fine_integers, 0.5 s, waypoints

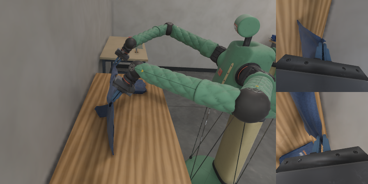R 917 -282 375, 56 0 -83, 83 0 56, 7. L 892 311 398, 56 -1 -83, 83 0 56, 3. Base. Camera 835 1176 910, -7 -88 -47, -100 5 6
91651,-28169,37535,18865,18767,5746,736,89215,31122,39772,18867,18751,5725,292,0,0,0

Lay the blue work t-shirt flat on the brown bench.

77739,-28034,25447,19495,19358,4912,772,72931,31062,27736,19468,19342,4872,0,-4,6,1
